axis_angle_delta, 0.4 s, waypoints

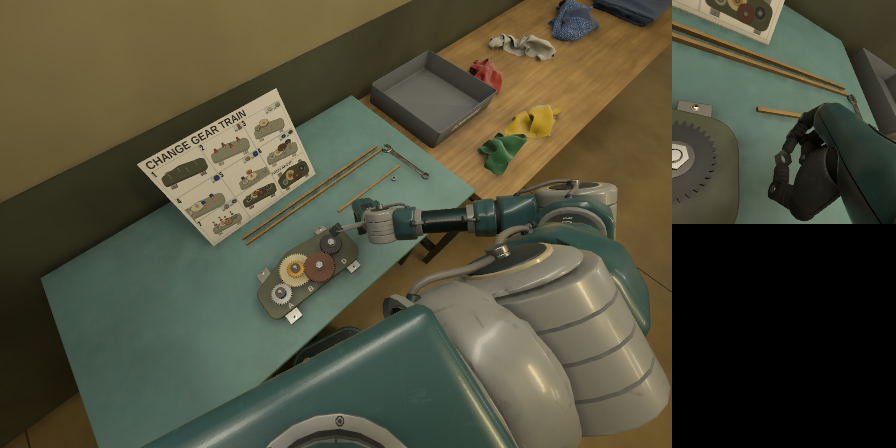R 398 -245 906, 0 0 -100, 96 -26 0, 5, tips 18 33 106, 18 61 108, 6 45 63, -10 43 56, -22 42 51. Base. Camera 108 -33 1616, 40 -19 -90, -43 -90 0

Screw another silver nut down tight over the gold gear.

position: -3.2 14.6 3.1; rotation: -0.02 0.00 1.00 26.6; gripper: 0.0; thumb: 0.1 0.3 -0.1; index: 0.1 -0.5 -0.2; middle: 0.0 0.0 0.0; ring: 0.0 0.0 0.0; little: 0.0 0.0 0.0
base: 0.0 0.0 0.0
